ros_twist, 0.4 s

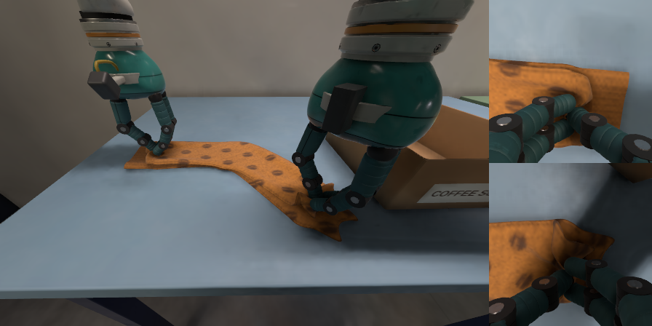R 341 -64 30, -1 0 -100, -68 -73 0, 0, tips 0 -7 146, 12 3 147, -12 1 146. L 427 218 29, -1 0 -100, -26 97 0, 0, tips 0 6 146, 12 -4 147, -12 -3 147. Base. Head 9 37. Camera 189 13 187, 79 12 -61, 15 -99 0

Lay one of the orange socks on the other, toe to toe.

right_twist: {linear: {x: -0.007, y: 0.001, z: -0.017}, angular: {x: 0.00, y: 0.00, z: 0.00}}
right_gripper: {position: 0.016}
right_thumb: {thumb_x: 0.000, thumb_y: -0.122, thumb_z: 0.050}
right_index: {index_x: 0.000, index_y: 0.118, index_z: 0.038}
right_middle: {middle_x: 0.000, middle_y: 0.112, middle_z: 0.035}
left_twist: {linear: {x: -0.007, y: 0.002, z: -0.015}, angular: {x: 0.00, y: 0.00, z: 0.00}}
left_gripper: {position: 0.017}
left_thumb: {thumb_x: 0.000, thumb_y: 0.126, thumb_z: 0.050}
left_index: {index_x: 0.000, index_y: -0.115, index_z: 0.036}
left_middle: {middle_x: 0.000, middle_y: -0.114, middle_z: 0.036}
cmd_vel: {linear: {x: 0.000, y: 0.000}, angular: {z: 0.000}}
head: {pan: 0.00, tilt: 0.00}
